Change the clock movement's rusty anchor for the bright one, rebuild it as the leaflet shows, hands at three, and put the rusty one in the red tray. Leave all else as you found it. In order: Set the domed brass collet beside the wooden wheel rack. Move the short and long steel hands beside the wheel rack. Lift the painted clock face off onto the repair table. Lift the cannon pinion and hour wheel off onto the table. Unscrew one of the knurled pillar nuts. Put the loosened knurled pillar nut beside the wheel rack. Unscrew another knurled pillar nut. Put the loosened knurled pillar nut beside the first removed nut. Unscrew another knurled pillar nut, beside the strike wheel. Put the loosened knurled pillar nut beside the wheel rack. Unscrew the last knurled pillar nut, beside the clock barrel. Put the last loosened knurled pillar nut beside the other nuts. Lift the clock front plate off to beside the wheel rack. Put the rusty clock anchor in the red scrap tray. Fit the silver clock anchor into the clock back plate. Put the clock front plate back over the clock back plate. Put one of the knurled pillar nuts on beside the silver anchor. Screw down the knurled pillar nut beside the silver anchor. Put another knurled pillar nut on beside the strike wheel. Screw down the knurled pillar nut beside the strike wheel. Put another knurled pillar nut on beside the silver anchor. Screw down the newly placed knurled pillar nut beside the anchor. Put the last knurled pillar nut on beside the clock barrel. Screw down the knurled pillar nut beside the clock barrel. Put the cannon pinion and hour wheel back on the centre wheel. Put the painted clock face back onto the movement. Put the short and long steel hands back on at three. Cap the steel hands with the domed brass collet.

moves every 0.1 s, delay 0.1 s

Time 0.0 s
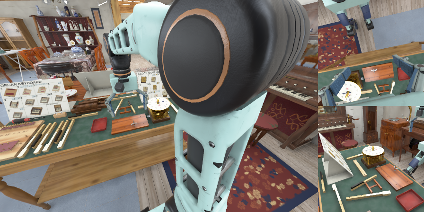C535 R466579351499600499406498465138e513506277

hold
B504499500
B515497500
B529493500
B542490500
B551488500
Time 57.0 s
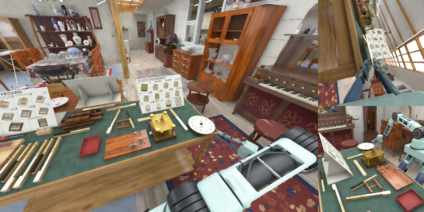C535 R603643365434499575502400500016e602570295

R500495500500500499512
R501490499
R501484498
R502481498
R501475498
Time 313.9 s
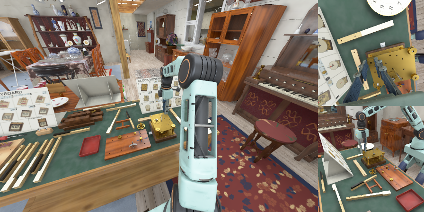C535 R511620406501600498529498404025e527525323

R500500500500461500500
R500500500500462500500
R500500500500462500500
R499500500500461500500
R500500500500461501500
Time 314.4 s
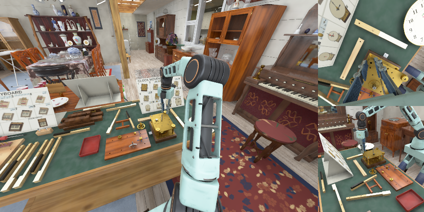C535 R510620405502600500590498457025e531526323

R500500500499461501500
R500500500500461500500
R500500500500470500500
R500500499500486500500
R500500500
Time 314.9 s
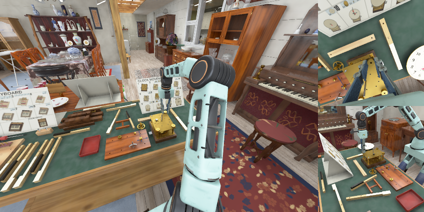C535 R511620405502600500598498520025e536527324

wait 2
R500500500500500500500
hold
R500499500
Re504501500
R500499500
R500499500
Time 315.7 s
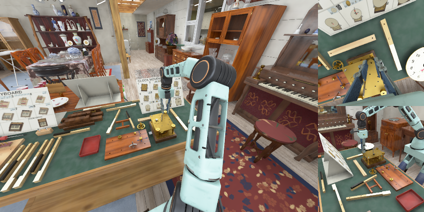C535 R511619405502600501598498521025e537527324

hold
R500499500
R500499500
R501498500
hold
hold
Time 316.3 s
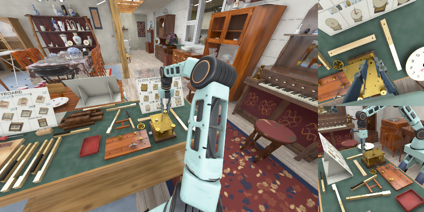C535 R511619405502600501598498521025e537527324

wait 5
R500497500
R500493500
R500489500
R499486500e502499498
R496483499500504500500
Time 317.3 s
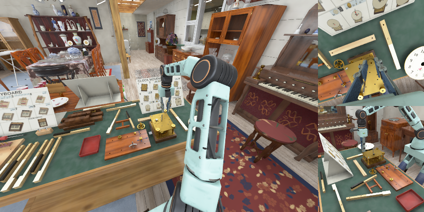C535 R511616405502600501598498521025e537527323

R492481496500508500500
R483483491500511500500
R475488488500513500500
R470495485500513500500
R465499481499513500500
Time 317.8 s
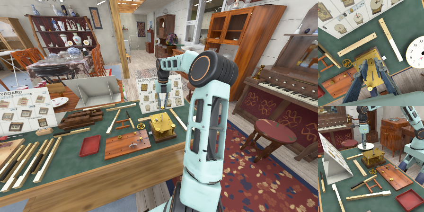C535 R505608402502600501600498508025e533523320

R464500481499513500500
R463500481500513500500
R462500481500513501500
R461500480500513501500
R462500481500513500500
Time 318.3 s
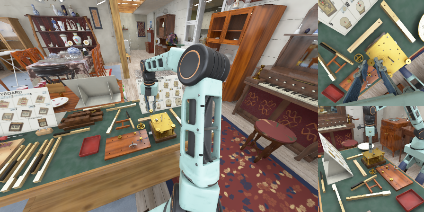C535 R483607391502600500598498480025e525519315

R461500480500513500500
R461500480499513501500
R462499481500514501500
R462499482500513500500
R461500481500513500500
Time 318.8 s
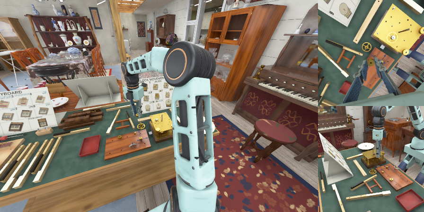C535 R464607382502600499591498458025e515518313

R461501481500513501500
R461501481500513501500
R462501481500513501500
R462502482500513500500
R462502482500513500500
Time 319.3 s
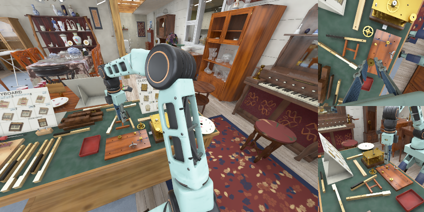C535 R441607370502600499575498434025e505519313

R461503481500513501500
R465509482500513501500
R469517484500513501500
R477528490500513501500
R487536496500513501500
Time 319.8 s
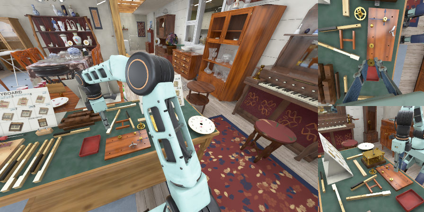C535 R421612361501600499556498417025e493523314

R495537499500513501500
R498533499500513500500
R499528498500508500500
R500524499500504500500
R501519499
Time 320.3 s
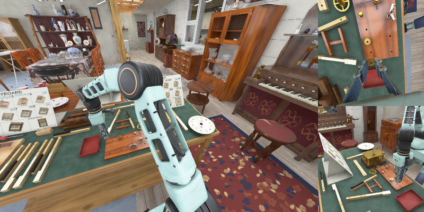C535 R417630360501600498537498407025e487528317

R500515499
R500511500
R500507500
R501504500
hold
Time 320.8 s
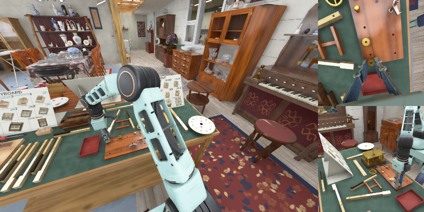C535 R417638359501600498535498406025e486530319

hold
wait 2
R500501500
hold
R500502500
R499502500
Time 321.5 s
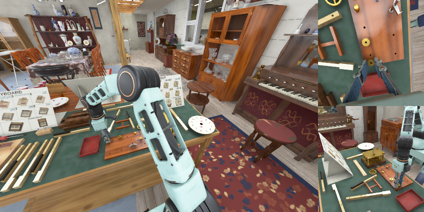C535 R417639359501600498535498407025e486531319

R499502500
R500502500
R501502500
R501502500
R500502500
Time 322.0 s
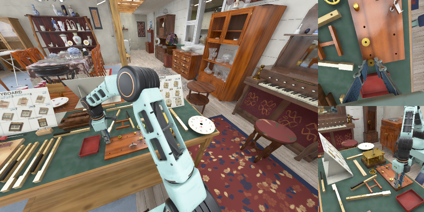C535 R417640359501600498535498407025e486531319

R500502500
R500502500
R500503500
R500500500
hold
hold
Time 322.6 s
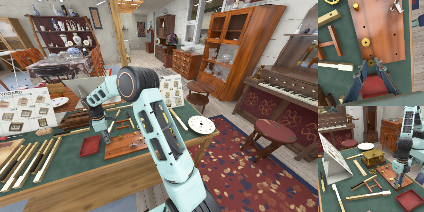C535 R417641359501600498535498407025e485531320

hold
hold
hold
R500500500500500500517
hold
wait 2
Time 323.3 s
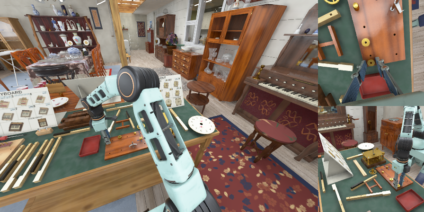C535 R417641359501600498535498407042e485531320

hold
hold
R500499500
R500495500
R500489500
R500483501
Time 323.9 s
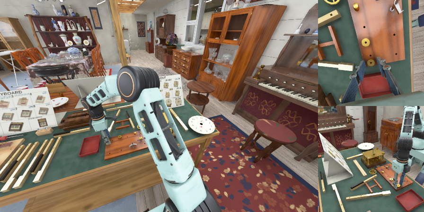C535 R418640359501600498535498407042e486531319

R501483501
R501491500
hold
hold
R502491501500502500500
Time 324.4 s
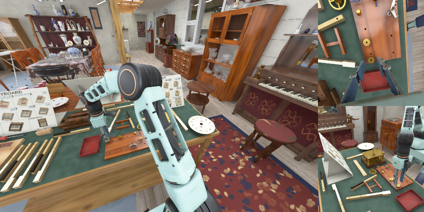C535 R418634360500600498535498407042e487529318

R504480502500504500500
R505471502500508500500
R505468502500513500500
R509464503500516500500
R514462504500516500500
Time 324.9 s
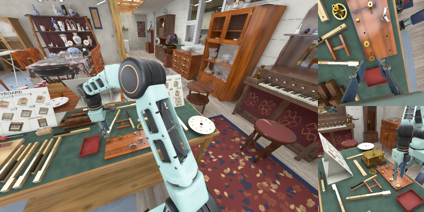C535 R420622360500600499523499403042e490525314

R525468505500516499500
R534477504500516499500
R540487505499516500500
R543493505499516500500
R544497505500516499500
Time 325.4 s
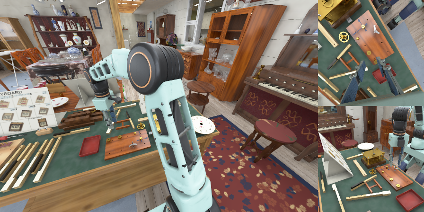C535 R435607363499600499493499400042e499517306

R543498504500515499500
R545499505500516499500
R545499504499516500500
R544498503499515500500
R544498504500515499500
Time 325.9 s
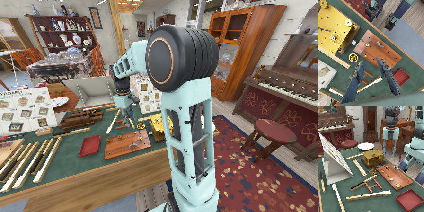C535 R457606365499600499465499406042e509511296

R544499505500516499500
R544500506500516499500
R544499506500516499500
R544498505500516499500
R543499504500516500500
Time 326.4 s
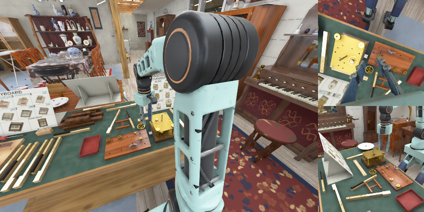C535 R485605368499600499436499423042e515508290

R544499504500515500500
R544499504500515499500
R544500504499516499500
R543503504499516499500
R541509504500515499500
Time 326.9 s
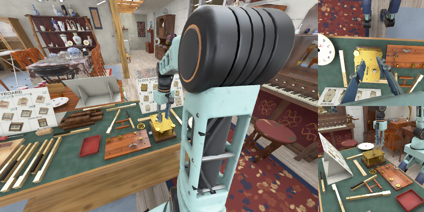C535 R507605370499600499418498443042e519507287

R530518503500513500500
R518525502500510500500
R508525501500506499500
R501520500
R499513500
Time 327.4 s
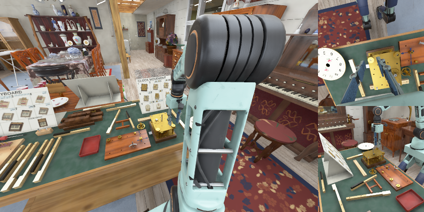C535 R523615371498600499406498465042e521509292

R500507500
R500503500
hold
hold
R500503501501500500500
